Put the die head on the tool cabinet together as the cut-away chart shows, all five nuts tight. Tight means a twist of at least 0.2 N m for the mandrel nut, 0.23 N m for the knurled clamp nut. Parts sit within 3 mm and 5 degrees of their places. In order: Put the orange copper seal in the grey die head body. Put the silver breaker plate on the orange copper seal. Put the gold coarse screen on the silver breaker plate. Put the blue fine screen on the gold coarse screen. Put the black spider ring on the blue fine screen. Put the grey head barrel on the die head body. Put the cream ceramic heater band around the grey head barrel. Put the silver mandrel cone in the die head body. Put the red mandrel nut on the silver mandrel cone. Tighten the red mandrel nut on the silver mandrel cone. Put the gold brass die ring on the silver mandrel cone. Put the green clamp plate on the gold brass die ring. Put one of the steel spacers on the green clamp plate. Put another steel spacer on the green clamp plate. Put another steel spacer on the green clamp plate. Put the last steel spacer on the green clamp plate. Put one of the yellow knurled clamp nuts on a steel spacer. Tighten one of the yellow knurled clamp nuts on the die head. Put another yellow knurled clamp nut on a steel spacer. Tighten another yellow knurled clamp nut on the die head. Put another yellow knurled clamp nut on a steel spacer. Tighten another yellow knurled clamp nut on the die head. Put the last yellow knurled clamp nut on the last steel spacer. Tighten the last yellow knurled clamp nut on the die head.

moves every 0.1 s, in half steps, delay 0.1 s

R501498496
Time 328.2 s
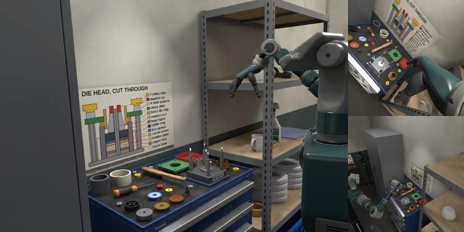C510 R576532557500600500410500544096t515488623i521606624m504606625r487607622l472604602e651535513

R501494496
R501484497e499490503
R501472497e499476503
R501460496e501464502
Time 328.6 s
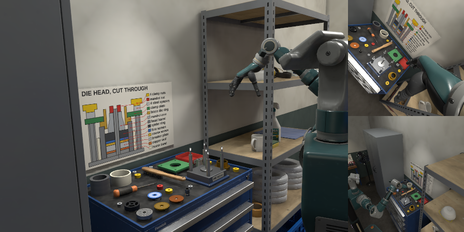C510 R576529558500600500410500544096t515488623i521606624m504606625r487607622l472604602e651533513

R501448496e498454501
R499444496e497450499
R499452498e498456501
R501454497e498458501
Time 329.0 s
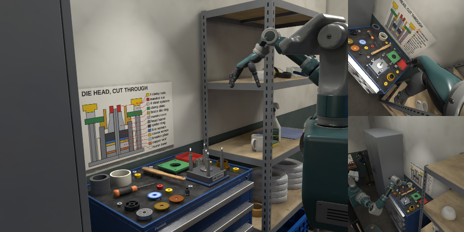C510 R576519557500600500410500544096t515488623i521606624m504606625r487607622l472604602e651523512

R501458497e501462502
R501458496e501464502
R501458496e499464503
R499460496e499466503
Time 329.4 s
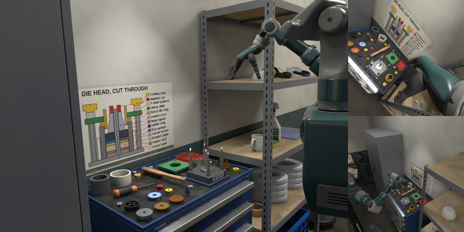C510 R576510557500600500410500544096t515488623i521606624m504606625r487607622l472604602e651514512

R499460496e499464503
R501460496e501464502
R501458497e501464502
R501458497e501462502
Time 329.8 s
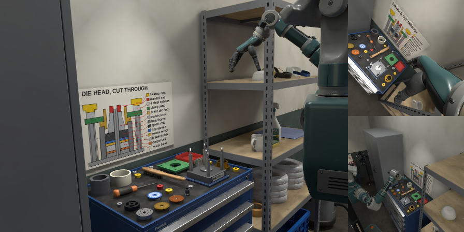C510 R576501557500600500410500544096t515488623i521606624m504606625r487607622l472604602e650504512

R501462496e501466504
R501472496e502478506
hold
hold
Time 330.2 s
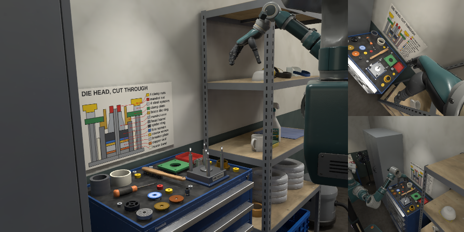C510 R576495557500600500410500544096t515488623i521606624m504606625r487607622l472604602e651498513

hold
hold
hold
B502501498
B510504490
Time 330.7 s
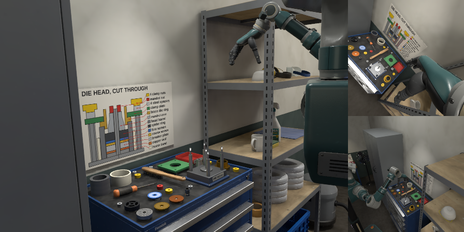C510 R576496558500600500410500544096t515488623i521606624m504606625r487607622l472604602e651498513

R499498496 B521508478
B533512466
B543515457
B550517450
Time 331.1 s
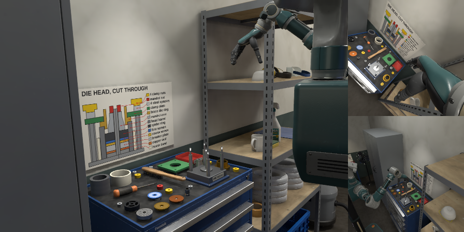C510 R578495560500600500414500551096t515488623i521606624m504606625r487607622l472604602e647498510

B553517447
B552517447
B548516450
B542514456
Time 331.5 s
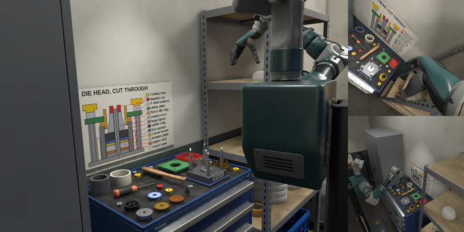C510 R578495565500600500421500562096t515488623i521606624m504606625r487607622l472604602e642498506

B533511465
B523508476
B510504489
hold
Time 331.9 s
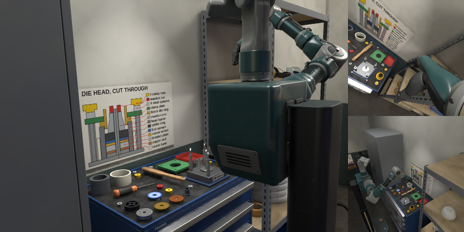C510 R580495569500600500429500570096t515488623i521606624m504606625r487607622l472604602e637499503

hold
hold
hold
hold
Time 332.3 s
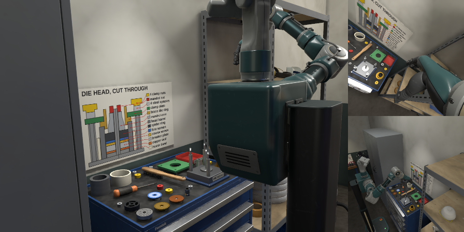C510 R581495569500600500429500570096t515488623i521606624m504606625r487607622l472604602e638498503

hold
hold
hold
hold
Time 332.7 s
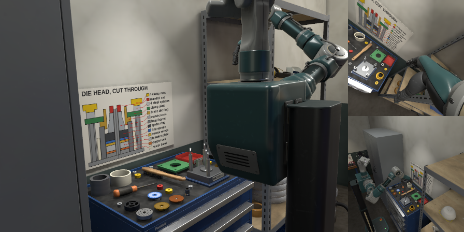C510 R580495569500600500429500570096t515488623i521606624m504606625r487607622l472604602e637498503

R498504494
R491516493497504499500
R484536491492508496500
R476556486489512493500e500530517
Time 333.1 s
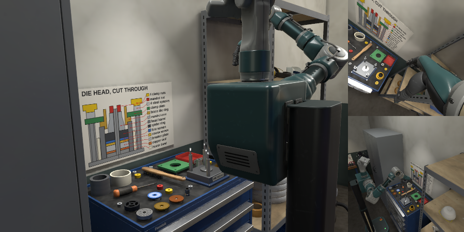C510 R580497568500600499429501571096t515488623i521606624m504606625r487607622l472604602e638499503

R465576481486516492500e501546521
R454588472486518490500e500554523
R444596463490520489500e494560530
R434596454494520489500e490564531
